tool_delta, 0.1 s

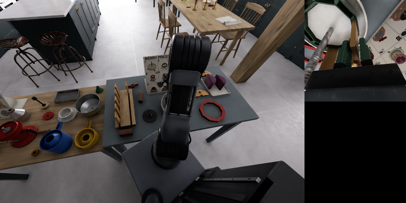R 127 589 526, 0 100 0, -74 0 67, 20. Base. Camera 1522, 0 82 57, 100 0 0

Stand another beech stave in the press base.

R500500500 B500500500
